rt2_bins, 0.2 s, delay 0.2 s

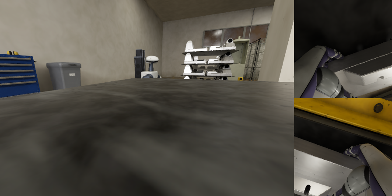R 604 -77 217, 47 87 -14, -7 -13 -99, 96, tips 15 -12 123, 21 107 123, 3 107 126, -13 111 121, -28 106 102. L 642 168 218, 20 -97 -13, 2 -12 99, 96, tips 15 12 123, 21 -102 125, 4 -109 125, -13 -111 120, -25 -93 107. Base. Camera 610 -1714 767, -33 91 -24, 94 34 0

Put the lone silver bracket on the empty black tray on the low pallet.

0 126 118 127 125 132 125 0 128 128 128 128 128 128 129 127 127 128 126 128 129 131 127 129 139 127 133 131 131 0 128 128 128 128 120 127 128 130 129 128 128 128 127 117 125 128 128 128
